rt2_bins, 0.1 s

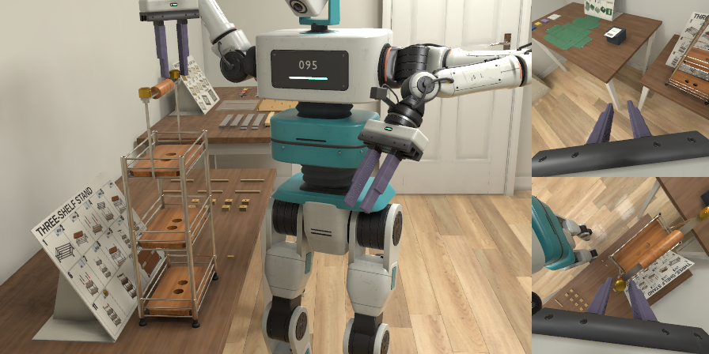R 336 -263 544, 0 0 -100, 88 -48 0, 38. L 472 233 325, 57 -29 -77, -46 -89 0, 32. Base. Camera 1500 557 729, -85 -43 -31, -44 90 -4

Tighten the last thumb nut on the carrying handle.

0 128 128 128 128 128 143 178 128 128 128 128 128 128 190 128 128 128
